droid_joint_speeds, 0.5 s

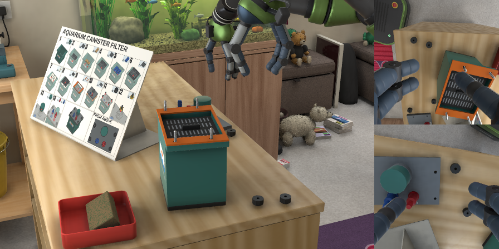R joints 11 8 93 -28 -75 -132, 564 -359 181, -2 3 -100, -52 85 4, 71, tips 0 -44 146, 12 44 147, -12 44 147. L joints -19 10 120 -20 -93 -155, 545 110 342, -1 -1 -100, 97 24 -1, 40, tips 0 30 146, 12 -28 146, -12 -28 147. Torso joints 845. Base. Camera 736 1124 672, -5 -91 -40, -100 6 -2

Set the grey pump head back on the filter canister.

[0.13, 0.28, -0.69, -0.16, 0.35, 0.30, 0.43, 0.000, 0.000, 0.000, 0.000, 0.000, 0.000, 0.000, 0.000, 0.000, 0.27, 0.16, -0.28, 0.14, 0.17, -0.15, 0.68, 0.000, 0.000, 0.000, 0.000, 0.000, 0.000, 0.000, 0.000, 0.000, 0.000, 0.000, 0.000, 0.000]
